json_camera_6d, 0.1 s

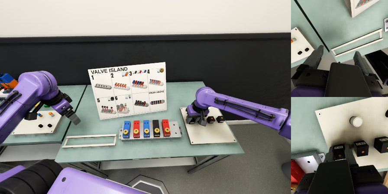R 264 136 644, 0 66 75, 100 -3 2, 31. L -359 92 531, 0 66 75, 84 41 -36, 92. Base. Head 14 49. Camera 607, 0 -66 -75
{"right": {"position": [0.264, 0.136, 0.644], "rotation": [-0.039, -0.748, 0.662, 0.999, -0.031, 0.024], "gripper": 0.031}, "left": {"position": [-0.359, 0.092, 0.531], "rotation": [0.544, -0.630, 0.555, 0.839, 0.410, -0.357], "gripper": 0.092}, "base": [0.000, 0.000, 0.000], "head": [0.249, 0.848]}

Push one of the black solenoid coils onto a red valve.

{"right": {"position": [0.264, 0.133, 0.640], "rotation": [-0.039, -0.748, 0.662, 0.999, -0.030, 0.024], "gripper": 0.000}, "left": {"position": [-0.359, 0.092, 0.531], "rotation": [0.544, -0.630, 0.555, 0.839, 0.410, -0.357], "gripper": 0.092}, "base": [0.000, 0.000, 0.000], "head": [0.249, 0.848]}
